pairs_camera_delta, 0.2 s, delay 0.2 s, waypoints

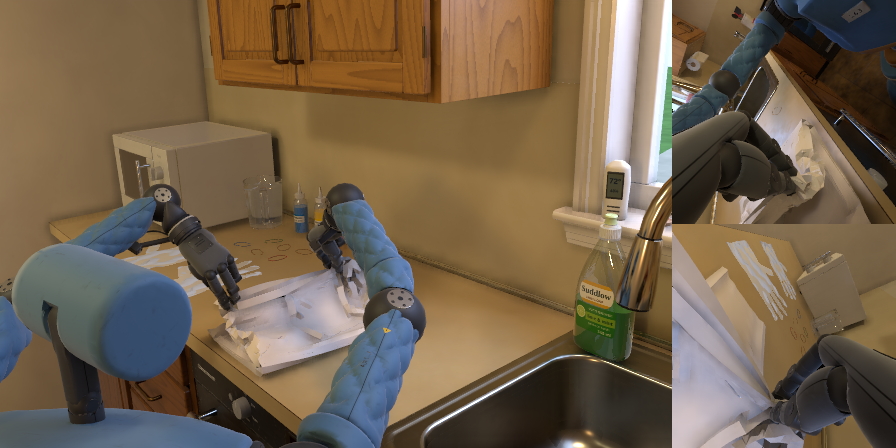R -4 88 1365, 29 77 56, -62 -30 73, 0, tips 16 36 125, 24 51 125, 6 53 125, -14 43 56. L -208 143 1217, 36 82 44, -62 -15 77, 0, tips 15 -41 125, 24 -52 125, 6 -51 126, -14 -43 56. Camera 1499, -5 -95 -29

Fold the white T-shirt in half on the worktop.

R: position x=-18 y=+26 z=+39 rotation rx=+2.2 ry=+0.4 rz=-1.7 thumb thumb_x=+6 thumb_y=+38 thumb_z=-19 index index_x=-2 index_y=-19 index_z=-9 middle middle_x=+0 middle_y=-16 middle_z=-9 ring ring_x=+0 ring_y=-1 ring_z=+1 | L: position x=-18 y=+27 z=+34 rotation rx=+0.0 ry=+0.0 rz=+0.1 thumb thumb_x=+8 thumb_y=-38 thumb_z=-19 index index_x=-2 index_y=+21 index_z=-10 middle middle_x=+0 middle_y=+19 middle_z=-12 ring ring_x=+0 ring_y=+0 ring_z=+0
